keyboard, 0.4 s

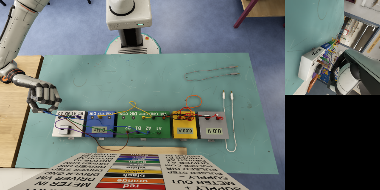R -458 630 132, 23 27 -94, 97 4 25, 0, tips 25 54 154, 26 78 157, 9 64 89, -14 61 79, -31 60 72. Base. Camera 774, -4 95 32, 100 5 0

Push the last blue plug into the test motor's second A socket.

> a1 f27 s1 i1 l1
